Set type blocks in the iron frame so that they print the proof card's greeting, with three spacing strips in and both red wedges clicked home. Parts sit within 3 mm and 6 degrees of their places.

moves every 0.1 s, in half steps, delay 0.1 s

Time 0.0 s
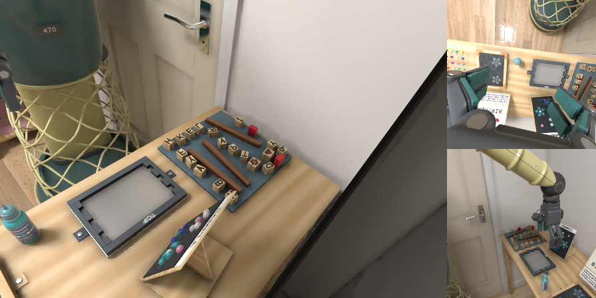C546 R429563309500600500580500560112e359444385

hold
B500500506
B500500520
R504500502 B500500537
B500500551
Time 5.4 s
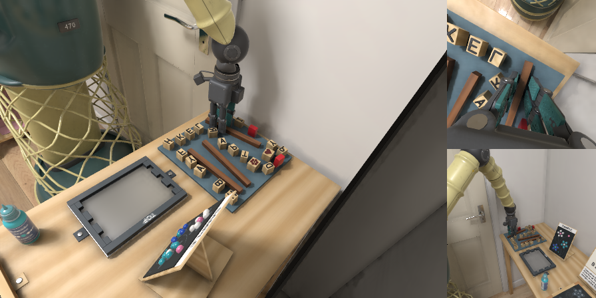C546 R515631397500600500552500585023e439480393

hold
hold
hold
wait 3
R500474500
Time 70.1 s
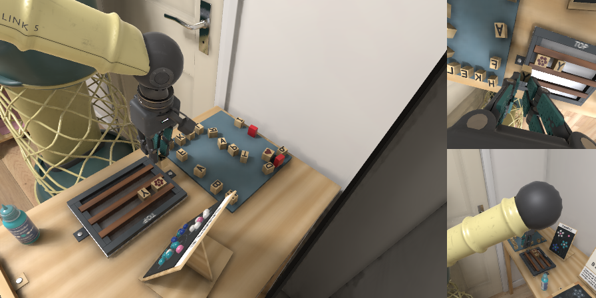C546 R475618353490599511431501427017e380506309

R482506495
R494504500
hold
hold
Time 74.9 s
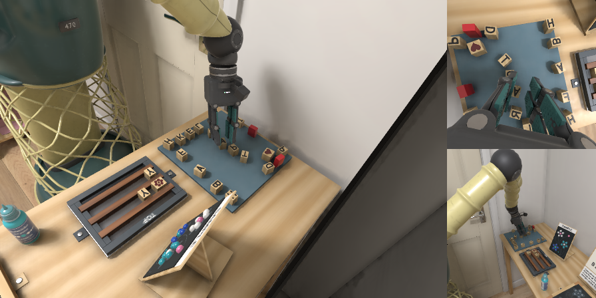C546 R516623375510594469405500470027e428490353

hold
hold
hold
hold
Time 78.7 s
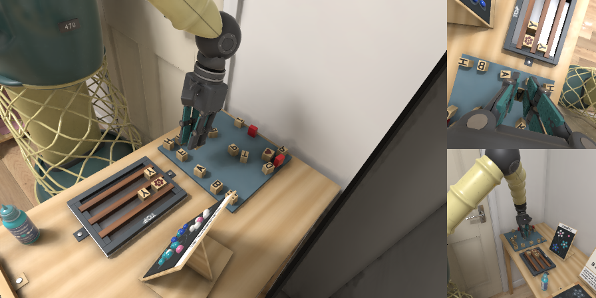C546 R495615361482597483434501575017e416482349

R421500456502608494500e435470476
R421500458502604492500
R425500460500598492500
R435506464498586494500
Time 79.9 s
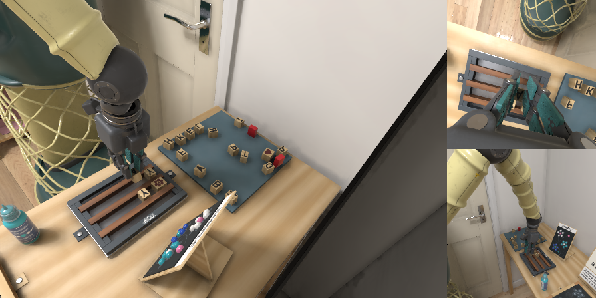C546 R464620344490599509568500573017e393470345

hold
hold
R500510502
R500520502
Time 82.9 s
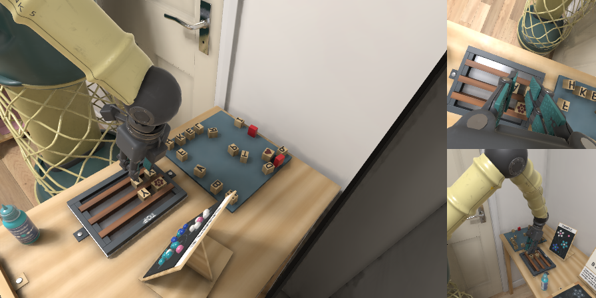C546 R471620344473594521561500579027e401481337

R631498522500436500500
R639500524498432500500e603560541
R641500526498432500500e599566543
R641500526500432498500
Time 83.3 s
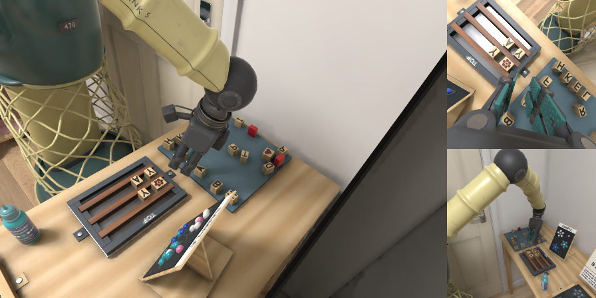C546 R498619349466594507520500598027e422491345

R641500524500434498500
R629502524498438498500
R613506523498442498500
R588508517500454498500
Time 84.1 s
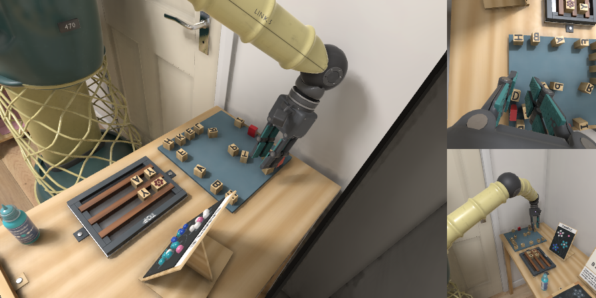C546 R542620356470594483448499585027e450515364

R500500498
hold
hold
hold
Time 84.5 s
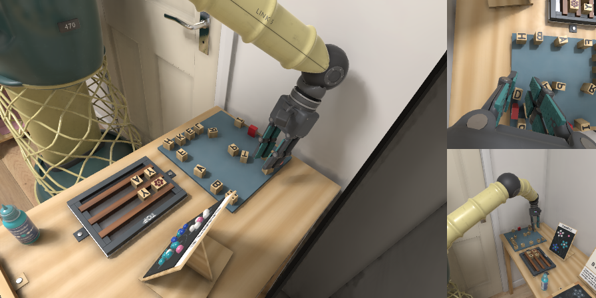C546 R542620356471594482447500585027e450515364

R500510500
R498522500500498500500e502512494
R498526500e500514492
R498524500
R498516500
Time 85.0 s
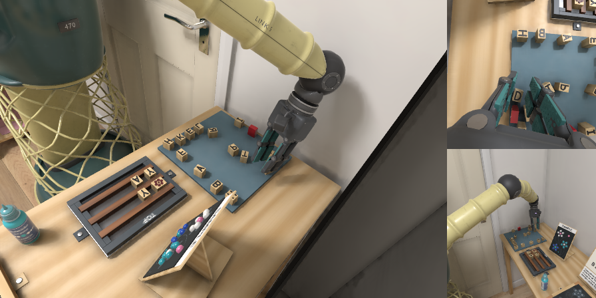C546 R542624356471594482446500584027e451517363

R500510500
hold
hold
R500498502500500500483
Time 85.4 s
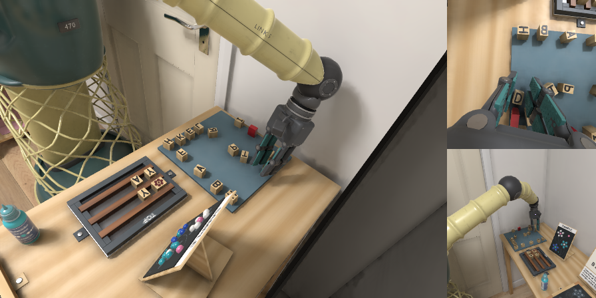C546 R542627356471594482446500584027e451519363

hold
hold
hold
hold
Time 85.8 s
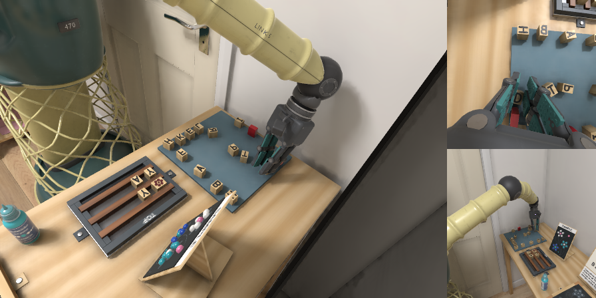C546 R542627356471594482446500584017e451519363

R498500500500500500492
hold
hold
hold
R500486500
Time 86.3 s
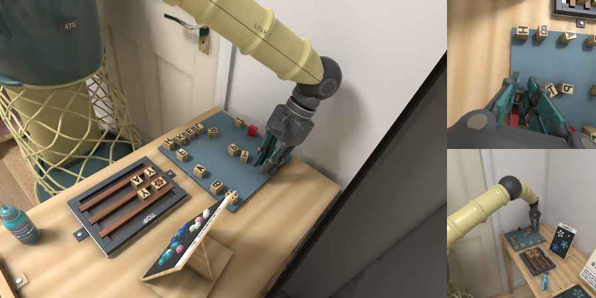C546 R542627356471594482446500584017e451518363

R500470500
R500456500
R498452500
R494464498500504500500
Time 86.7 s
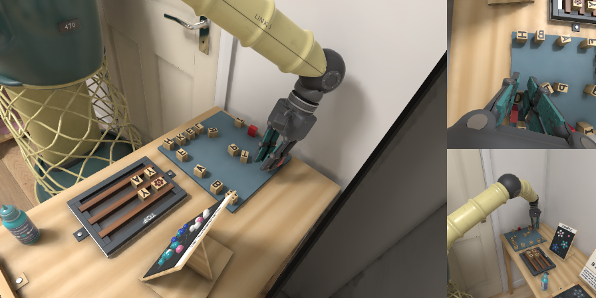C546 R542621356471594482446500584017e450515363

R484478496500508498500
R458488491502518498500e467470471
R430492486502530496500e449456455
R401494477504544494500
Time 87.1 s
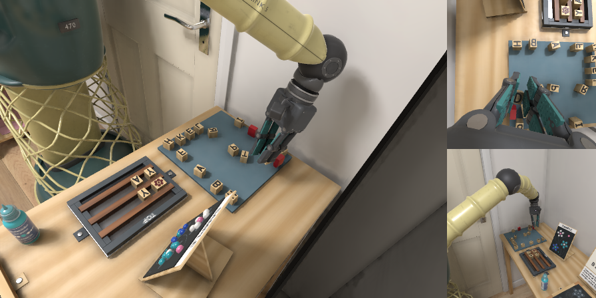C546 R538616355471594484452500588017e446509361

R379496473504554492500
R369498474504560492500
R365498474502562492500e394430445
R363498472500562492500e389432451
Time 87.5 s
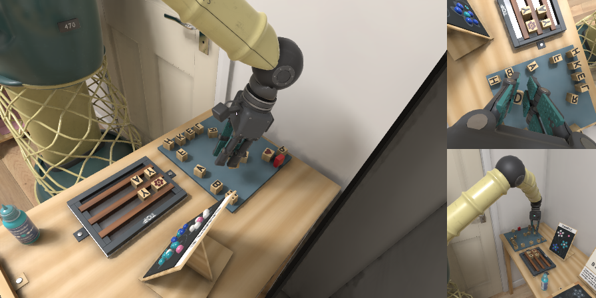C546 R513615350473596496487500599017e428494349

R363498470500562492500e387434461
R363498470498562492500e389436473
R367500474498560492500
R379508479498552494500
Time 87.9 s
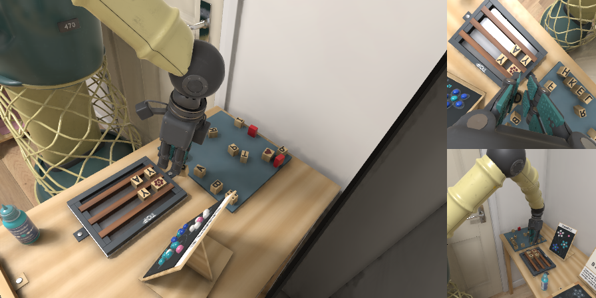C546 R480615343483598507538500592017e398477340

R397516481496546496500
R422520486496536498500
R446516490498524498500
R468510495498514500500
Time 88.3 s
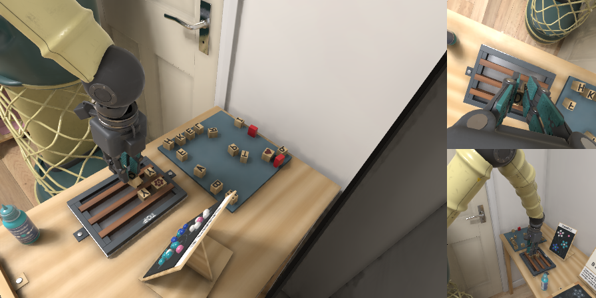C546 R462618339489599510563499578017e389471340

R484506498
hold
hold
hold
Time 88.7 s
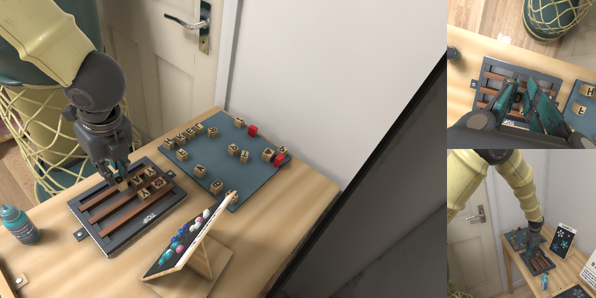C546 R457620339490599510568500573017e387470341

hold
hold
hold
R500510502500502500500
R502520504
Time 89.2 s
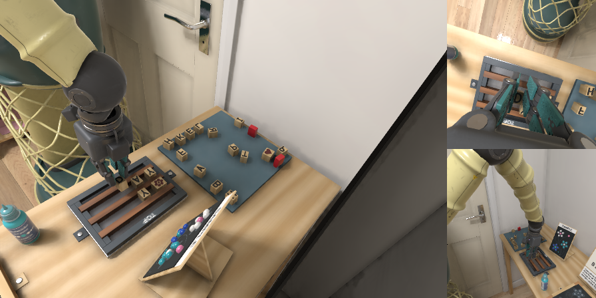C546 R457620338490599510568500573017e387470341

R502520504e508512490
R500514502e502510490
R496508502502500502500e500510490
R498504504506500506500e502514486
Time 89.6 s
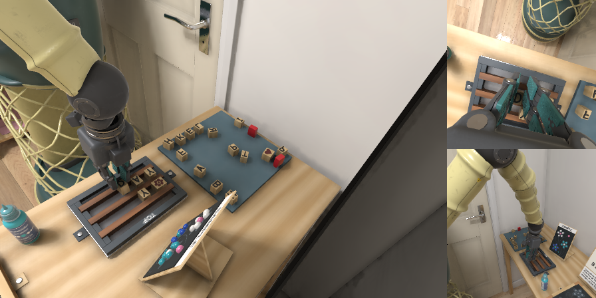C546 R457624339489599510568500573017e389473339

R504502500512500512500
R504506498518500517500
R506510498518500517500
R506512500516500514500
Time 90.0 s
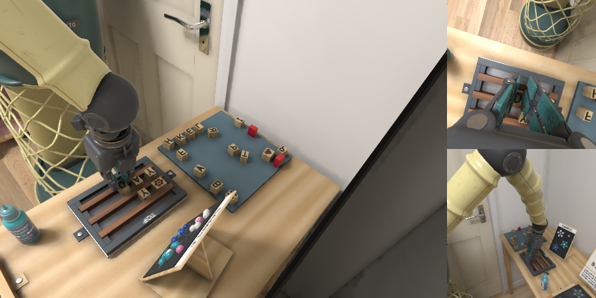C546 R458625338479596520569500573017e391479333

R506510504508500510500
R506506506
R508502508
R508500510
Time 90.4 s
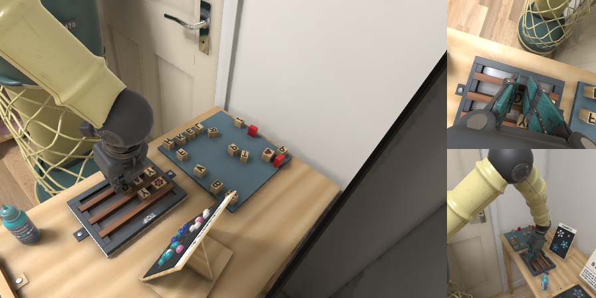C546 R460627339475594523569500573017e394482332

R510500510
R510500512
hold
hold
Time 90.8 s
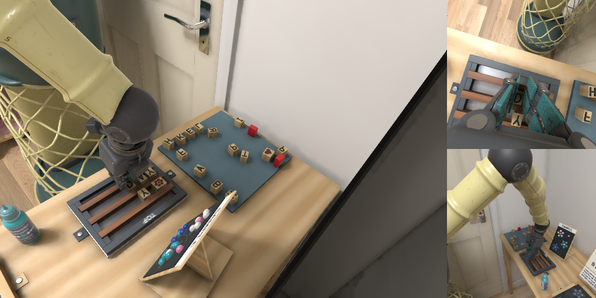C546 R461627341475594523569500573017e396482332

hold
R500500500502500500514
R500500500500500500505
hold
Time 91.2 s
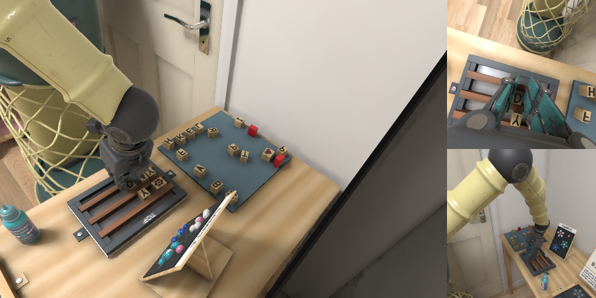C546 R461627341475594524569500573029e396483332

hold
hold
hold
R500486500
R500472500500498500500
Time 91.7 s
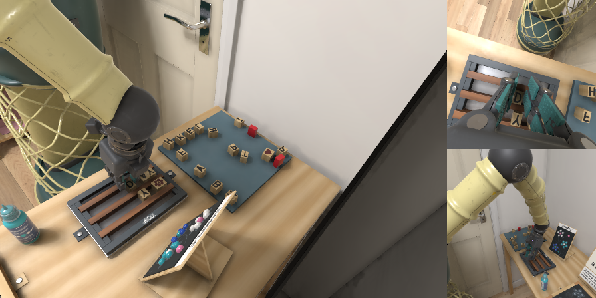C546 R461627341475594523569500573022e396482332

R502466504500492500500
R506470512500482500511
R519480527500456500500
R529488543500430500500e539504523
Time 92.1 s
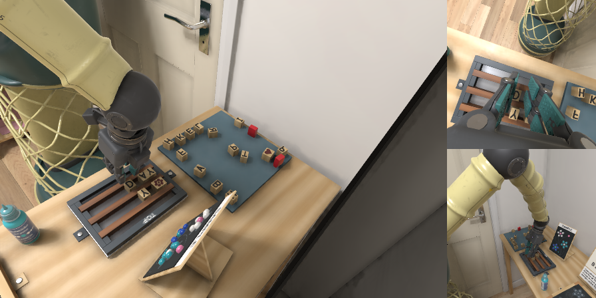C546 R462621342474594522563500577025e394479334

R536494557500412502500e551506529
R536498563500402502500e557502538
R536500565500396500500e553498542
R534502563500396500500e545498539
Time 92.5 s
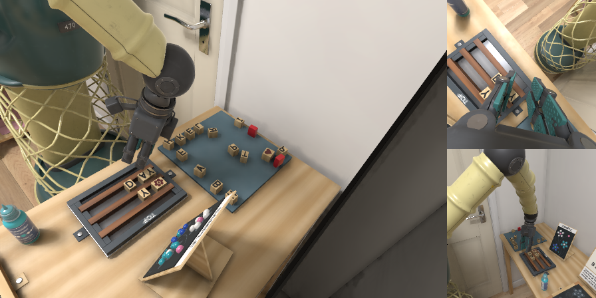C546 R469619353465594502506500600033e404480341

R532506559500400500500e539498537
R530510555500406500500e535498533
R527514547500424498500e527500525
R519516537500442498500
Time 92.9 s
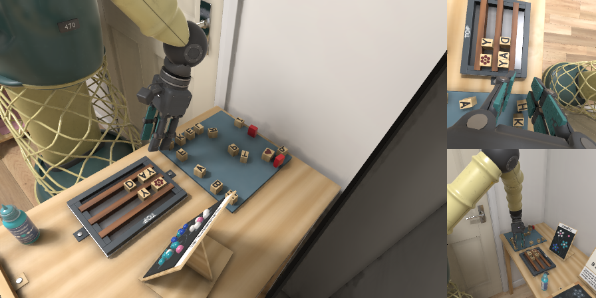C546 R476620366473594478436500577033e413479349

R511512522502464500500
R506506510500484500500
R502502502500494500500
hold
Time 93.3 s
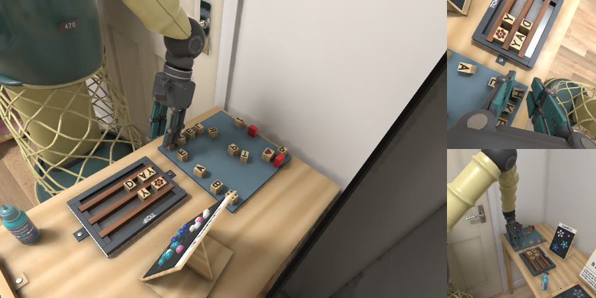C546 R479623371481594471416500554033e417480352

hold
hold
hold
R500502500
R500508500
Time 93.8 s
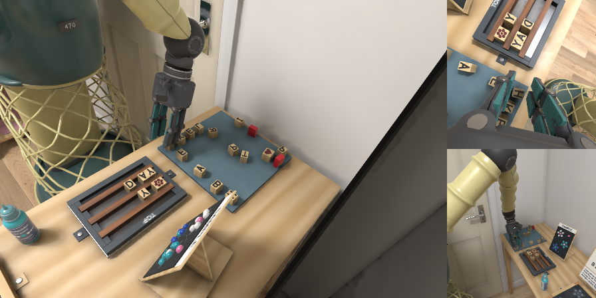C546 R479623371481594471415500553033e417480352

R500514500
R502516500
R500512502
R500508502
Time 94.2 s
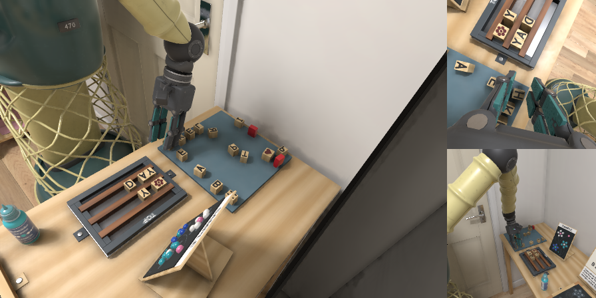C546 R479625371481594471416499553033e419481352

hold
hold
R500500502500500500483
hold
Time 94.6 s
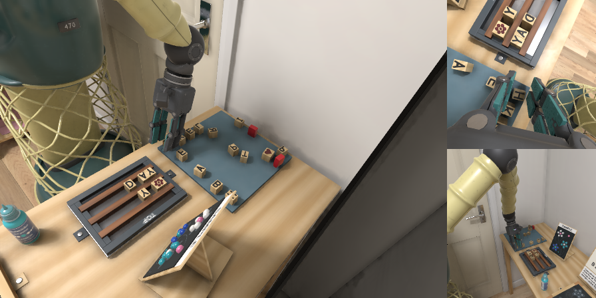C546 R479627371481594471416500554033e419482353

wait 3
R500500500500500500492
hold
hold
R498470500e480486493
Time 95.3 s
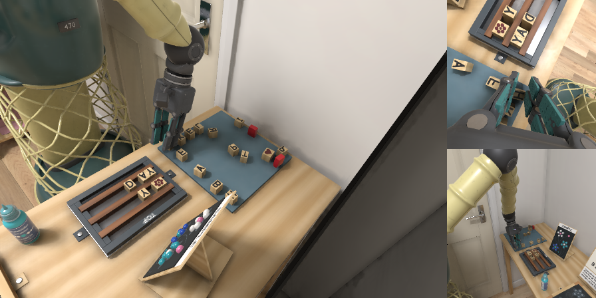C546 R479627371481594471416499553023e419482353

R496446498e462472493
R494446492500502498500e460472495
R489466482498502498500e466480493
R477480455496506494500e458478487
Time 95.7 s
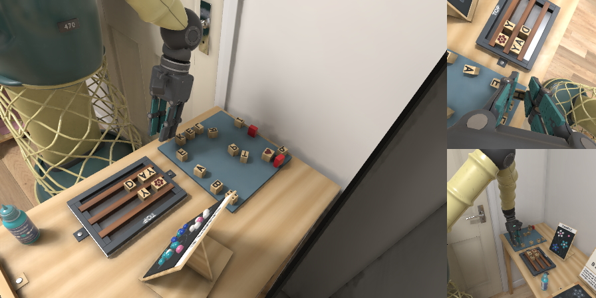C546 R478617370482594471416501554023e413477352

R462486431494510492500e447476478
R452490415492512490500e439478474
R449498408490512488500e441480476
R449506408490512490500e447484480
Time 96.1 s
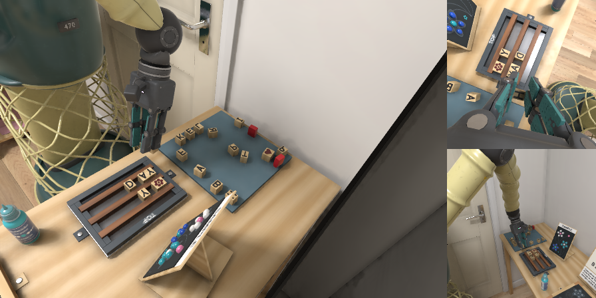C546 R470615355486594468420509560023e402473347

R450512413490512490500e456490483
R458516425490512492500e468496485
R466516439492510494500e480498487
R477512461494506496500e490500494
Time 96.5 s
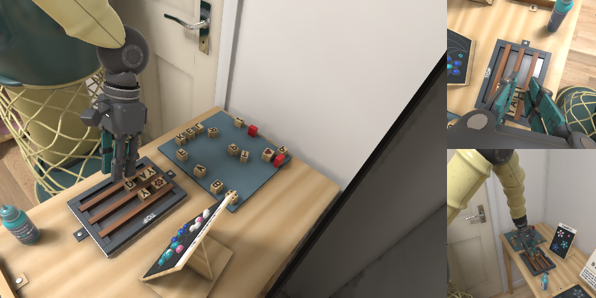C546 R460618337490593464427518566023e392471342

R489506482
hold
R500500500
hold
hold
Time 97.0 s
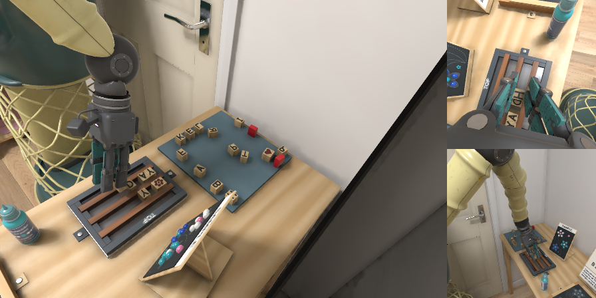C546 R457619333491592462428520567023e390471341

hold
R500508500
R502518500
R500520502
R498514504
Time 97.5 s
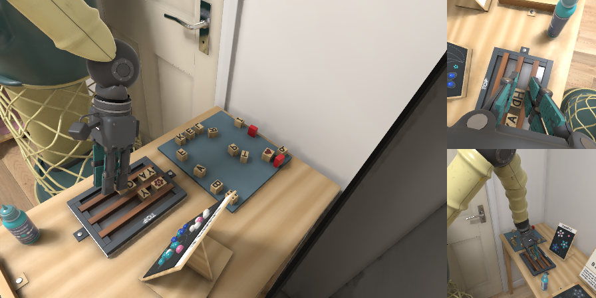C546 R458622333490592462428520567023e392472341

R498508506502500502500
R498504504506500506500
R502506498512500512500
R504512496518500517500
